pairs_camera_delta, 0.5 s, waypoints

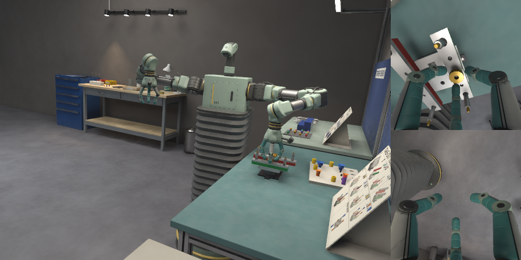R -286 -177 1751, -7 97 23, -93 -15 32, 63, tips 0 -39 147, 34 20 147, -34 20 147. L 362 139 1377, -7 97 23, -30 20 -93, 41, tips 0 29 146, 24 -14 146, -25 -14 146. Base. Camera 513, 7 -97 -23

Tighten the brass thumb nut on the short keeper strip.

R: position x=+0 y=+0 z=+0 grip=-1 thumb thumb_x=+0 thumb_y=-1 thumb_z=+0 index index_x=+0 index_y=+0 index_z=+0 middle middle_x=+0 middle_y=+0 middle_z=+0 | L: position x=+0 y=+0 z=-1 rotation rx=+5.3 ry=-69.0 rz=-16.1 grip=+1 thumb thumb_x=+0 thumb_y=+0 thumb_z=+0 index index_x=+0 index_y=+0 index_z=-1 middle middle_x=-1 middle_y=+0 middle_z=+0 | base forward=+0 left=+0 turn_left=+0.0
